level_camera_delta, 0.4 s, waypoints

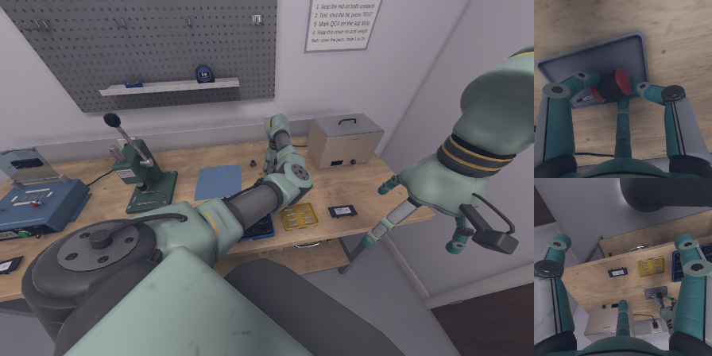R 250 300 173, 0 100 0, -83 0 56, 142, tips 0 -82 147, 71 41 147, -71 41 147. L 36 574 591, 0 100 0, -90 0 -44, 30, tips 0 19 145, 37 -22 146, -7 -3 146. Camera 597, 0 72 70, 100 0 0

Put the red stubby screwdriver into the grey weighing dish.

R500500500 L501501499500500500513t500509500i505497500m489494500
